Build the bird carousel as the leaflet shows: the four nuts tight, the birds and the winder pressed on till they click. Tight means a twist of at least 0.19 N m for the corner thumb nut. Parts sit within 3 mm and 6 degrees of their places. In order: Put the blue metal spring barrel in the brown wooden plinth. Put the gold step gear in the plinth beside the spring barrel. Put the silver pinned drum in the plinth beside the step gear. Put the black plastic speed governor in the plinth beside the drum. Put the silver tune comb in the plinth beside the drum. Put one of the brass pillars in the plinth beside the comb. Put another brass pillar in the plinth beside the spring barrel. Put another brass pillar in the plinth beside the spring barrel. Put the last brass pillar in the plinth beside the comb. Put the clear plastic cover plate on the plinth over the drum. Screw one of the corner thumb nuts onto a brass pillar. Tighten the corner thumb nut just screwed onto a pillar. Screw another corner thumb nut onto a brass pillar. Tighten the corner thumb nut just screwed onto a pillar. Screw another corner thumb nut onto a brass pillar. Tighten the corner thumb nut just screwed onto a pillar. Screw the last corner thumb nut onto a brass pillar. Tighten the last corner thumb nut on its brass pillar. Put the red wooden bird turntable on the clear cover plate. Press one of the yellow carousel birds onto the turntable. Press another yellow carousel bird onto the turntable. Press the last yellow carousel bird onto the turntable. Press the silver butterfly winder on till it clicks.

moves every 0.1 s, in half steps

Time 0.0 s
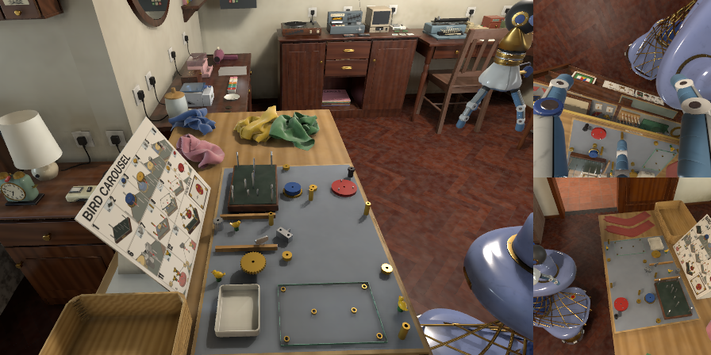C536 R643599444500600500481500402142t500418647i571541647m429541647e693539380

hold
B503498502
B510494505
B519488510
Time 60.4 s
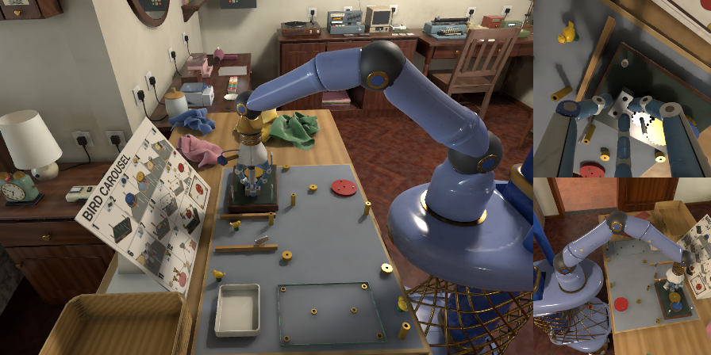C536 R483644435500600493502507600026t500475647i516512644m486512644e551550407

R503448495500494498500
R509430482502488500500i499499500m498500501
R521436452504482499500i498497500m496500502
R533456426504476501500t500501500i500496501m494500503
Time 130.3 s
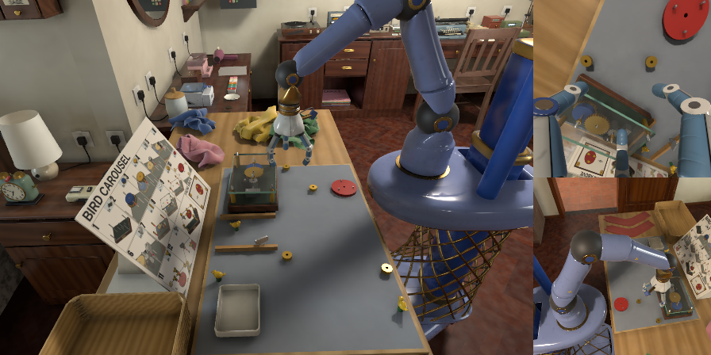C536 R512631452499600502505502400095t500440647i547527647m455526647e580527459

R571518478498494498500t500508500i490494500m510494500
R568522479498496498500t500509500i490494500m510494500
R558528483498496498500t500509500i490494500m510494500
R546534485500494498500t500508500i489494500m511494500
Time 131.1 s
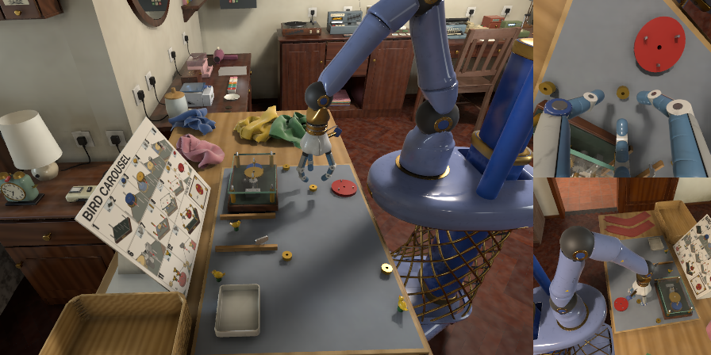C536 R529644447500600500510500401049t500464647i527516647m474515647e586524457

Rt500504499i491495498m507496498
Rt500502500i498499500m501500500
Rt500503500
hold
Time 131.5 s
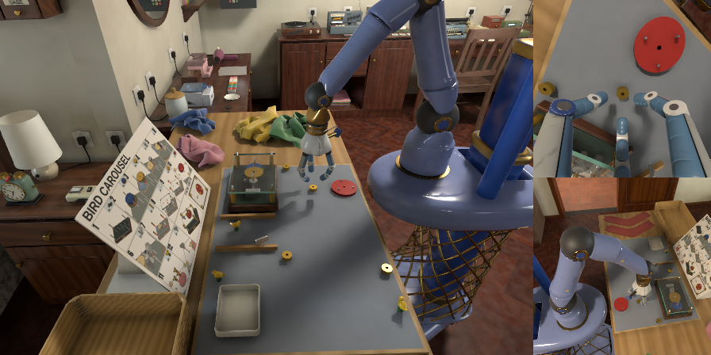C536 R529644447500600500510500401041t500469647i524514647m476514647e586524457

hold
Rm499500500
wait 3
R500502502
hold
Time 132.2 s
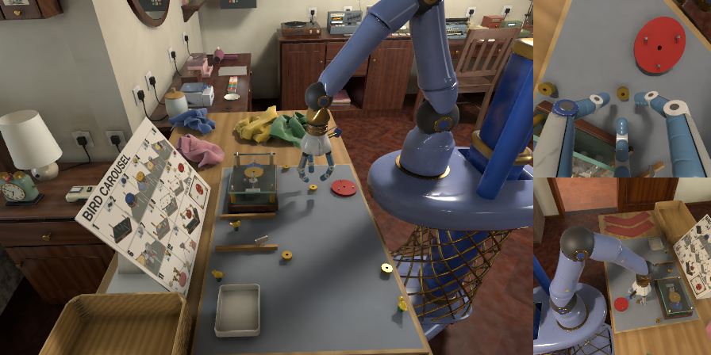C536 R529644447500600500510500401041t500471647i524514647m475514647e586524457

hold
hold
R502514498
R502528498
R500540500
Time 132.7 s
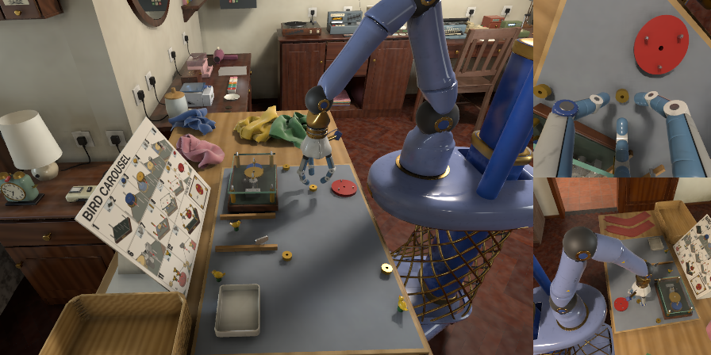C536 R529647446500600500510500401041t500471647i525514647m475514647e584525457

R500542502
R500536502
R500524500
hold
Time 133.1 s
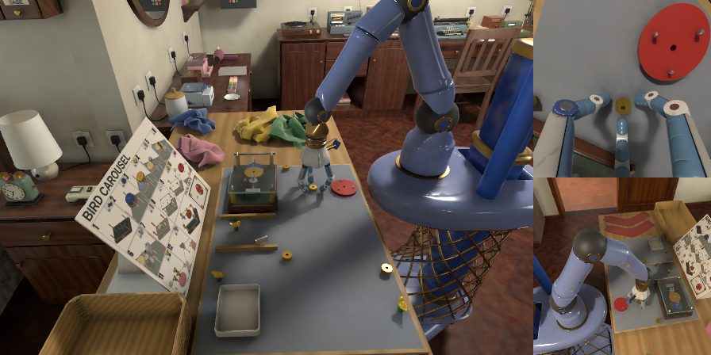C536 R529655447500600500510500401041t500471647i525514647m475514647e578528457

hold
hold
R500500500t500506500i495497500m505497500
hold
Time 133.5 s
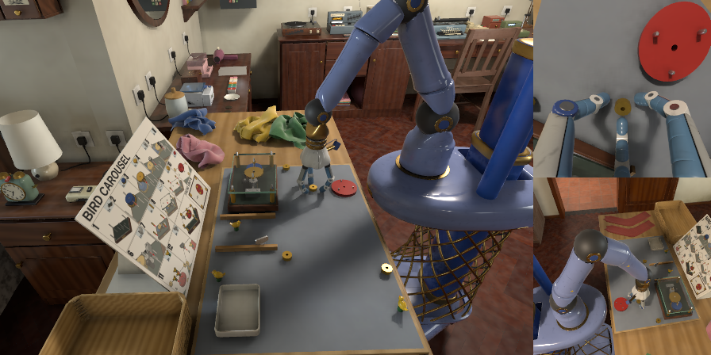C536 R529655447500600500510500401040t500472647i524514647m476514647e578528457

Rt500506500i495497500
Rt500506500i495497500m505497500
Rt500506500i495497500m505497500
Rt500506500i495497500m505497500
